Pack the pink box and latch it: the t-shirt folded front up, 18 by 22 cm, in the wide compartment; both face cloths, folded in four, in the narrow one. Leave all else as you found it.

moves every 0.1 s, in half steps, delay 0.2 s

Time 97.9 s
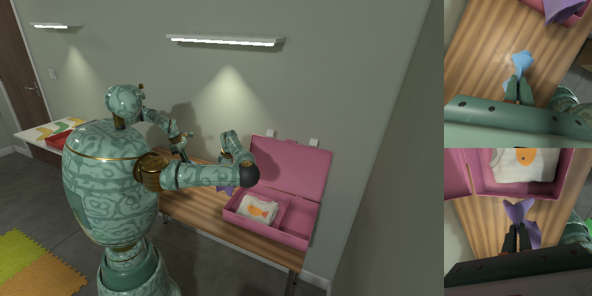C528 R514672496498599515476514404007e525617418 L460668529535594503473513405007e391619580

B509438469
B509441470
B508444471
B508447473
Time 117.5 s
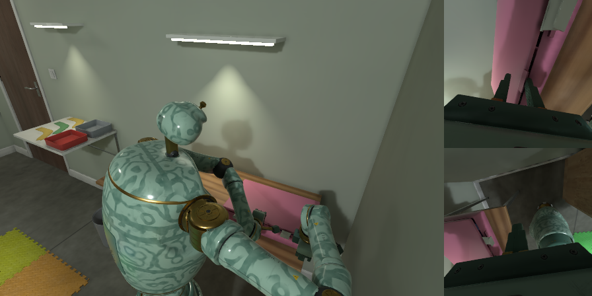C528 R570681386502599515454514413000e548621311 L547693449542547578474588461031e502642471

L497508501
L498508499
L494504494497500501503
L487496483493500503503
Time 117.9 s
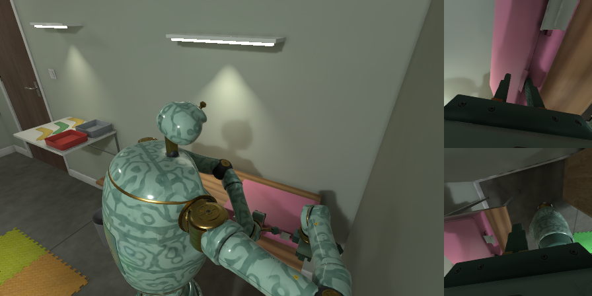C528 R570681386502599515454514413000e548621311 L547695449542547578473588461031e502644471

R497500508 L478488475486500508494
R495504523 L467480470476500511500
R493508545503500502500 L461478480473500514494e510456530
R491512572505500503500 L459476493471502513500e505454548
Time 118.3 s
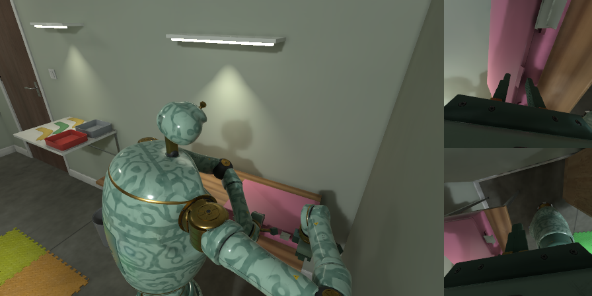C528 R570681387502599515454514412000e548621312 L544695446541552575471585456026e502642471

R489516590505500503500 L458476502468502513494e499466563
R487518593505500503500 L458474507468502513500
R489518585505500503500 L459480510468502513496
R493516571505500503500 L461488513468502513500
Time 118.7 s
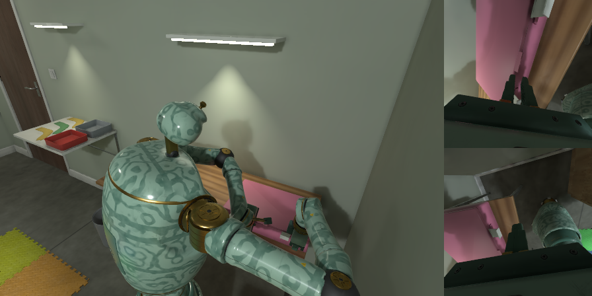C528 R568684402499598518454516413000e557622323 L536690444536571560463570439014e503633481

R497516557 L466496521467502512500
R502516546 L468504529467502512500e452554581
R505514538503500499500 L470510533469502511491e442562577
R506514532 L470514533469502511500e435562570
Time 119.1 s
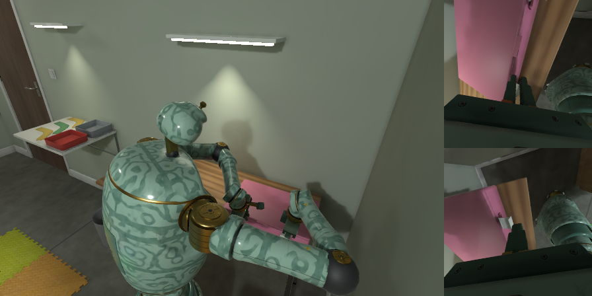C528 R567688418497598520453517413000e564625337 L528687447530587539455549425009e498636497

R506514528 L472514530472500511500e435554559
R505510522 L479510527477500507500
R503506514 L487506518486500503500
hold
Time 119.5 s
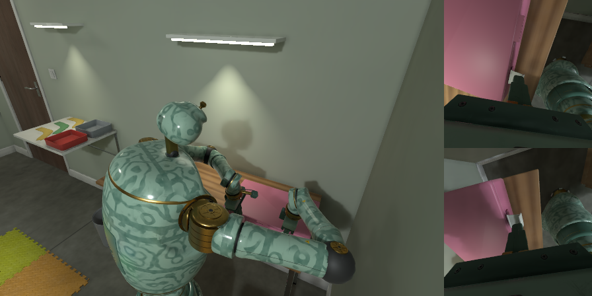C528 R568692425497598521453518413000e566627344 L522690455523596517451526417000e484649513

hold
L500500500
hold
R498508499 L497508501
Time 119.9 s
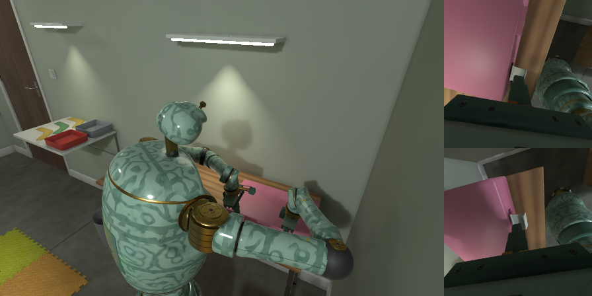C528 R569693427497598522453518413000e567628346 L520691457521597511451520415000e480653516

R498522499 L498526499499500502500
R498532499 L500536500
R500536500 L500536500
R502536501 L499534502e482534491
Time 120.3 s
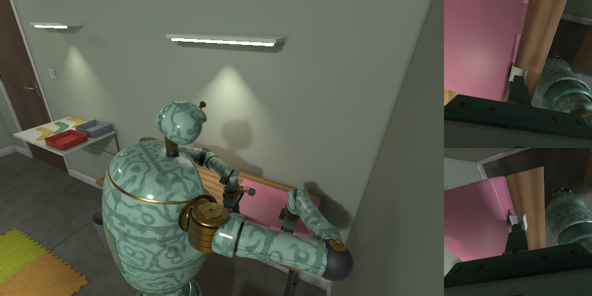C528 R569695427497598522453518413000e567629346 L520693458521597511451520415000e478655516

R502532501 L499532502
R501530503 L501530503
R502526504 L501528506
R502520504 L500520504
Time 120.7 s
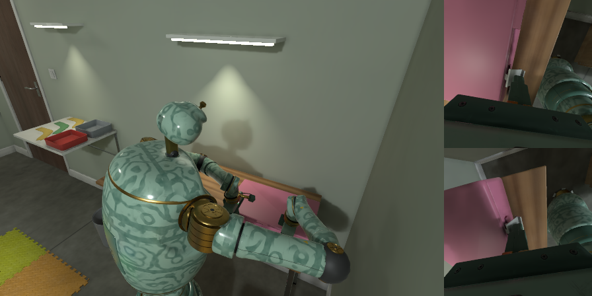C528 R569703427497598521453518413000e566633347 L520701458520597510450519415000e475662514

L499508502
hold
hold
hold
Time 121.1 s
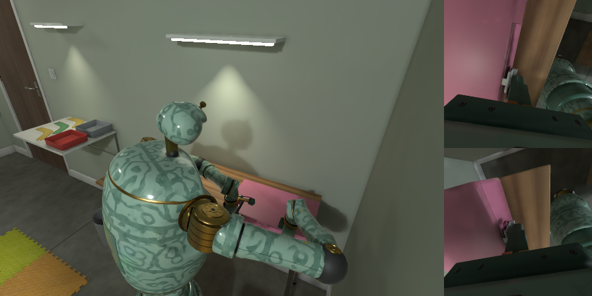C528 R570707428497598522453518413000e566635349 L520706459520597510450520415000e472665514

hold
L501498498
hold
L501500498
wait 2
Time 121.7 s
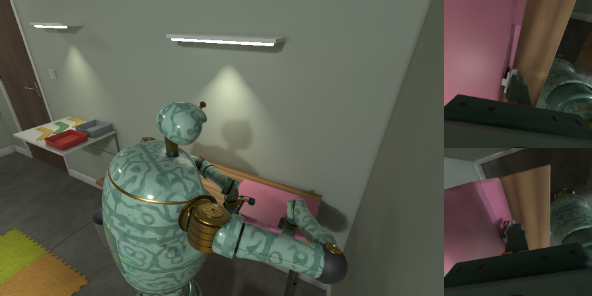C528 R570707428497598522453518413000e566635349 L521706459520597510450519415000e472665514

R494488491 L495486490
R487474480500500500515 L488472478500500500515
R483456471 L485456472
R481444467500500500535 L482442468500500500540
R483432471 L486430470500500500529e546442494
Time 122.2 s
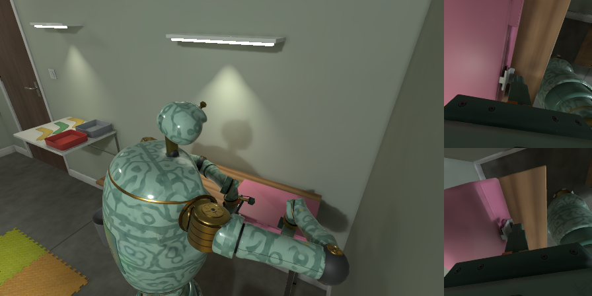C528 R568705426497598522453518413009e566634346 L520703456521597510450519415003e475663513

R486426477499500502516 L487426475500500500518e546434494
R488434481 L490436482e538436496
R492450486 L492452486e528448494
R495474492 L495474492e515472495
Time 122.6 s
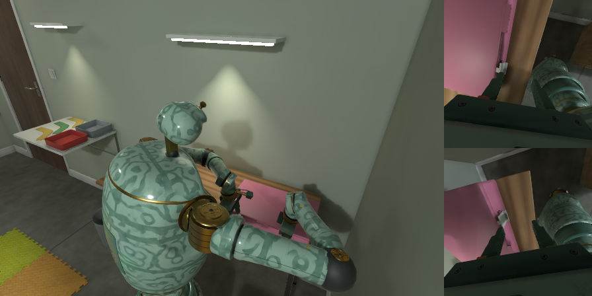C528 R565690420498598522453518414060e565627338 L516688450521597510451520415060e485650512

L499492497e504492498
L500498500e501498498
Le501498498
hold
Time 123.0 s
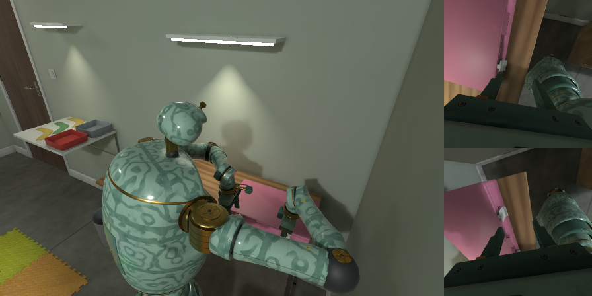C528 R564684418497598522453518413060e564624336 L515682448521597510451520415060e488644511

hold
hold
hold
hold
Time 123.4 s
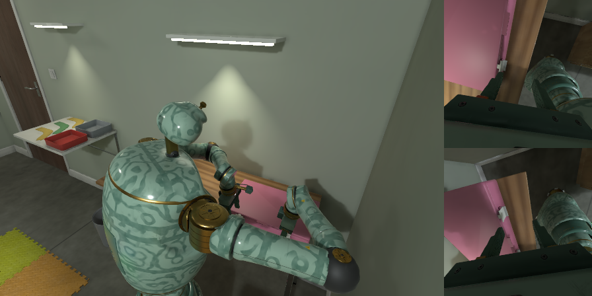C528 R564684418497598521453518413060e564624336 L515682448521597510450520415060e488643511

hold
hold
hold
hold
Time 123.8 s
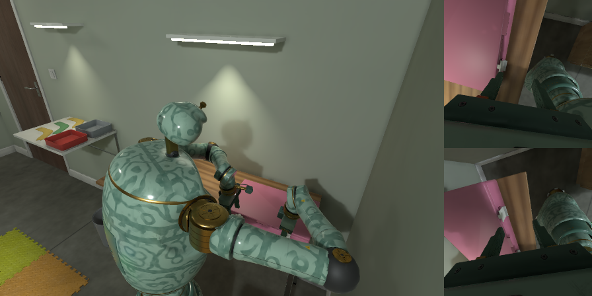C528 R564684418497598521453518413060e564624336 L515682448521597510450520415060e488643511

done
